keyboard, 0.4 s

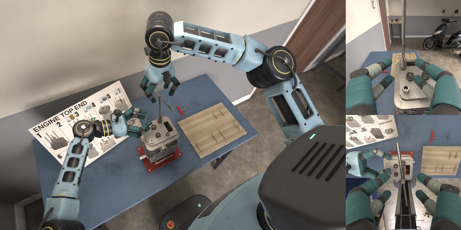R -17 475 393, 0 100 0, 87 1 50, 50, tips 19 -33 131, 19 33 131, -19 32 131, -19 -33 131. L -76 623 368, 88 26 40, 41 0 -91, 40, tips 19 28 131, 19 -28 131, -19 -28 131, -19 28 131. Base. Camera 923, 5 84 54, 100 -6 0

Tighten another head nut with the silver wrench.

R> a2 f26 w1 q4 x18 thumb 0 11 -2 index 0 -14 -3 middle 0 -14 -3 ring 0 14 -3 L> x1
